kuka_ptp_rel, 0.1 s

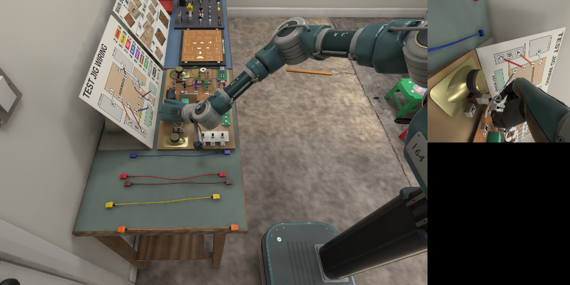R joints 49 52 -84 78 -6 -57 59, 611 -424 828, 15 -69 -70, 99 6 16, 9, tips 15 30 124, 15 63 125, 6 44 74, -10 41 66, -22 40 59. Torso joints 777. Base. Camera 478 207 1550, -3 -57 -82, -100 3 1

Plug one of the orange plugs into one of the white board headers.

PTP_REL {A1 0.36, A2 0.57, A3 0.28, A4 1.47, A5 0.60, A6 -0.87, A7 -0.81}
GRIP(9.7)
